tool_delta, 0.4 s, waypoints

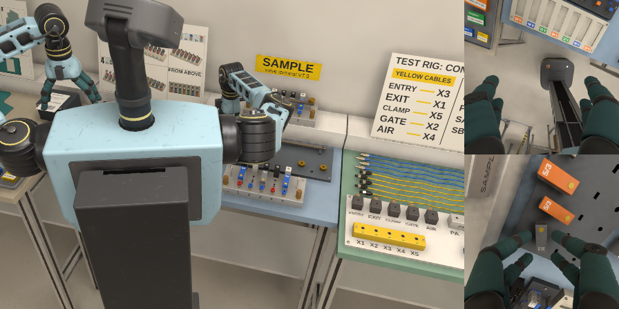R 26 937 1224, 0 100 -1, 27 -1 -96, 25, tips 19 -21 131, 19 21 131, -19 21 131, -19 -21 131. L -402 651 942, 0 100 0, 99 0 11, 112, tips 19 66 131, 19 -66 131, -19 -66 131, -19 66 131. Base. Camera 992, 3 66 75, 100 -4 0

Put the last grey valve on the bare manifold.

R501500523501501500501t500500500i500499500m500500500r500501500 L500500500
